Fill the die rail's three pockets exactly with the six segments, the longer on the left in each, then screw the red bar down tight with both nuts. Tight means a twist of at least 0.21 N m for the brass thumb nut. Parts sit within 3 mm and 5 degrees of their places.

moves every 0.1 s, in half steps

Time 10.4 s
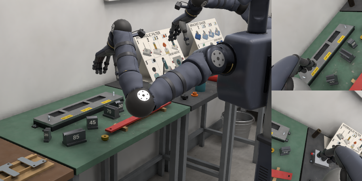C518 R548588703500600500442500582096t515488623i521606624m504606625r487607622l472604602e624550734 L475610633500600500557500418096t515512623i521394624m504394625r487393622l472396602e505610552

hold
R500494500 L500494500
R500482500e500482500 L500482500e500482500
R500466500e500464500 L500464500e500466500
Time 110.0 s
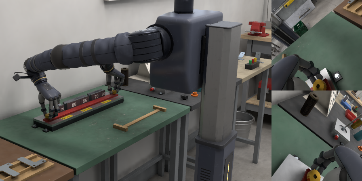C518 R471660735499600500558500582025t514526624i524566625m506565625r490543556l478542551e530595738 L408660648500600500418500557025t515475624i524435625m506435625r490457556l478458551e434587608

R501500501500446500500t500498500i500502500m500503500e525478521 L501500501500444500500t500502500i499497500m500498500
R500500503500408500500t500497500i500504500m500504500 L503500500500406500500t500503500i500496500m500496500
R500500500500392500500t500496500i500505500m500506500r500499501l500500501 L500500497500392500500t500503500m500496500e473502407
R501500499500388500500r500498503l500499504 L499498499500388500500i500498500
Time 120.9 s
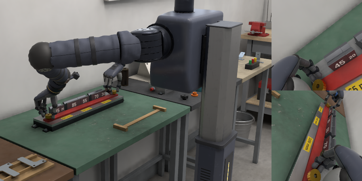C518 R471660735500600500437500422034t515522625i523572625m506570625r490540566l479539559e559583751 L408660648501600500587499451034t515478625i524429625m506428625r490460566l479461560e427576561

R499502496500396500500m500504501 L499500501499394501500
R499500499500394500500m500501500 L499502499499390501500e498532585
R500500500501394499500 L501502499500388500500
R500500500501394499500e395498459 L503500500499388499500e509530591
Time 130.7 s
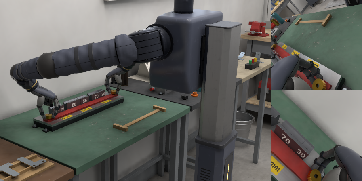C518 R471660734500600500411500545023t515528624i524566625m507566625r490540563l479539557e566588750 L407660648500600500409500459020t518471624i524435625m505436624r490457556l478458551e428589582

R500498503501516501500r500500497l501501498
R500498503500512500500t503521493r500500497l500500498
R500498503500506500500m500490496r500500497l500500498
Rt504520494l500500498
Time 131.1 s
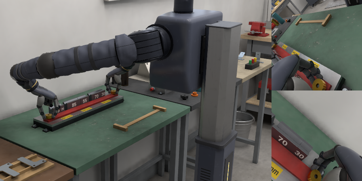C518 R471660734500600500414500552022t513528624i524565625m506566625r490540560l479540554e565589750 L407660648500600500409500459020t518471624i524435625m505436624r490457556l478458551e428589582

Rt504517495i499494498m500491497r500501497l500501498
Rt504518495l500501498
Rt505528489i498489496m499486494
R501500501500506500500t506529489i498488496r499501499l500501499
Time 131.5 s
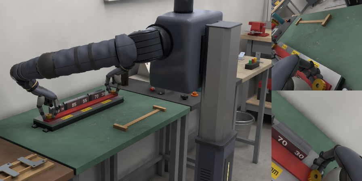C518 R471660734500600500414500552022t514528624i524565625m507566625r490541557l479541552e565589750 L407660648500600500409500459020t518471624i524435625m505436624r490457556l478458551e428589582

R500500503500538500500t506531488i498487496m499484494l500501499
R501498504500566500500r500501499
R501498504500552500500
Rt512531488m498483493r500502499
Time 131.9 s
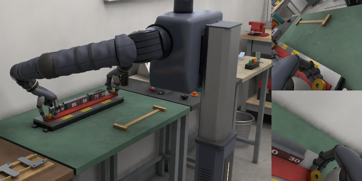C518 R470660734499600499435500576021t509529624i525562624m507567625r490542556l478542551e560593748 L407660647500600500409500459020t517471624i524435625m505436624r490457556l478458551e428589582

hold
hold
R504498507501516499500t514531488
R505498506501528499500e477502497
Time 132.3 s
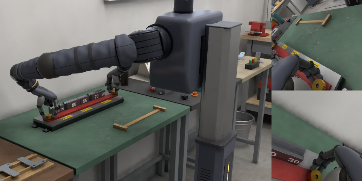C518 R470660734500600500439500579020t509529624i525562624m506566625r490543556l478542551e558594748 L407660647500600500409500459020t517471624i524435625m505436624r490457556l478458551e428589582

R505500506500522500500t515531487i496489496m499482492
hold
Rt516531487
R507500507501504499500
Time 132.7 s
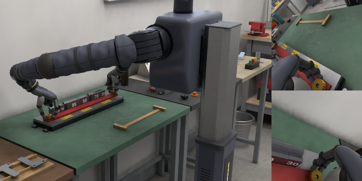C518 R470660734499600499446500584020t510529624i525562624m505567625r490543556l478542551e556594748 L407660647500600500409500459020t517471624i524435625m505436624r490457556l478458551e428589582

hold
Rt517531487
Rt513524492i498491497m500486494 Lt495478492i499510497m501508497
Rt504508498i499497499m500495498 Lt496492498i500503499m501503499
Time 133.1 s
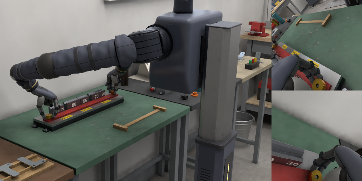C518 R470660734499600500446500584019t518530624i524562624m505567625r490543556l478542551e556594748 L407660647500600500409500459021t517471624i524435625m505436624r490457556l478458551e428589582

R508500509t492499500i500501500m500501500 Lt500501500i500499500m500499500
Rt492497499i500503500m500502500 Lt499502500i499498500m500498500
R508496509t494497499i500504500m500503500 L504494502t499502499i500496500m500496500
R505478506t497497499i500504500m500504500 L503476503t498503499i500495500m500496500e497478494
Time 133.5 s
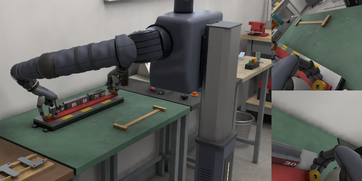C518 R471660735500600500447500585027t511526624i525566625m506569625r490543556l478542551e556594748 L408660648500600500408500460027t518476625i524433625m505433624r490457556l478458551e428589582

R503454500t501488500i500512500m500510500r500498503l501498502 L501452501t497510499i500490500m500489501r500500503l501502503
R502434496t503490501i499512501m500507500l500498505 L501434499t497509500m500492501r500501504l500501503
R506424492t503493501i499508501r500498507l500499504 L506426492t498506500m501494501r500502507l500501504
R519426485t503499500i499502500r500500504l500499503 L519426482r500501504l500501502
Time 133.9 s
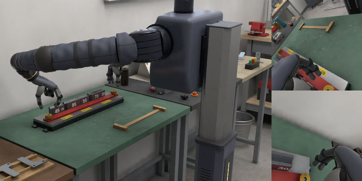C518 R472647735499600500447500585047t513516624i524578626m506577626r490541560l478540555e558589749 L409647648500600500408500461046t515485624i524424625m506424625r490459560l478459554e426581579

R532434475m501500500r500500503l500500502 L530432474t500499500m501499500r500499503l501503504
R536448474t501501500r500500502e518474508 L535448473i499499500r500500502l501502503e499470449
R532466478r500500502l501500502 L532466478r500500502l501501503
R517484489r500500502l501500502 L519484488
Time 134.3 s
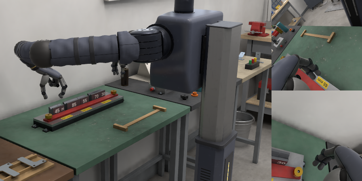C518 R479635730499600500447499585046t515516624i524577625m506577626r490541564l478540557e561584751 L416636642500600500408500460046t515484624i524423625m506423625r490459564l479462558e426575568

R504496496r500500502 Lr500500501
Rl500500502 Lr500501501l500499501
Rr500499501
Lr500501501
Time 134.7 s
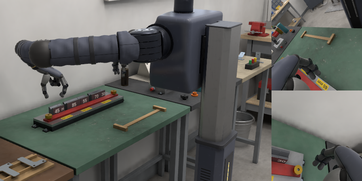C518 R479635729500600500447500585046t515516624i524577625m507577626r490541566l479539559e562584751 L416635642500600500408500460046t515484624i523423625m507423625r490459565l479461559e426575567

hold
hold
hold
hold
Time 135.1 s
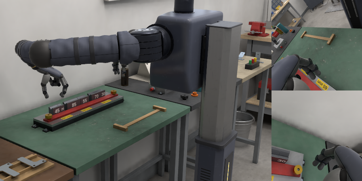C518 R479635729500600500447500585046t515516624i524577625m507577626r490540566l479539560e562584751 L416635642500600500408500460046t515484624i523423625m507423625r490460566l478461559e426575567

hold
hold
hold
hold
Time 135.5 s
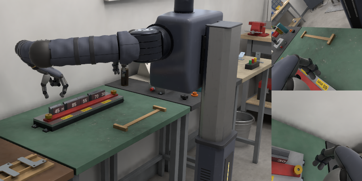C518 R479635729500600500447500585046t515516624i524577625m507577626r490540566l479539560e562584751 L416635642500600500408500460046t515484624i523423625m506423625r490460566l478461559e426575567

hold
hold
hold
hold
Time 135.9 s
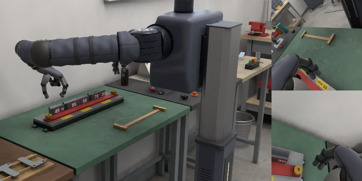C518 R479635729500600500447500585046t515516624i524577625m507577626r490540566l479539560e562584751 L416635642500600500408500460046t515484624i523423625m507423625r490460566l478461559e426575567

done
